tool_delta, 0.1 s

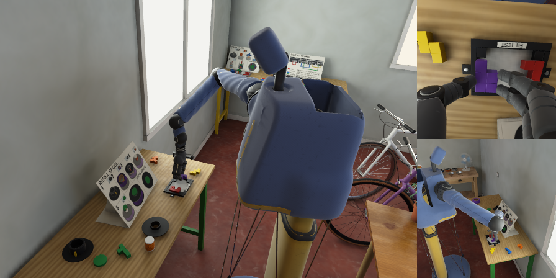R -118 1172 1565, 0 100 -2, -32 -2 -95, 35, tips 0 -29 176, 15 28 178, -15 29 178. Base. Camera 1230, 2 50 86, 100 -5 0

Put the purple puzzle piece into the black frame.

R500500506500500500486t500514496i500489497m500490497 B500500500
